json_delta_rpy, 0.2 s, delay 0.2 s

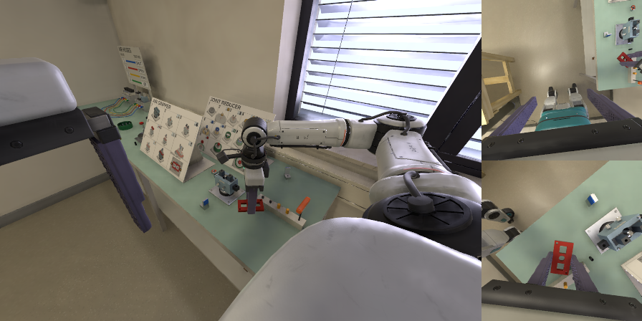R 363 -399 85, 1 0 -100, 68 -74 0, 45. L 304 -25 363, 0 0 -100, 0 -100 0, 128. Base. Head -50 35. Camera 127 -67 542, 53 -63 -57, -77 -64 0

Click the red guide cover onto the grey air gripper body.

{"right": {"grip": 0.28}}
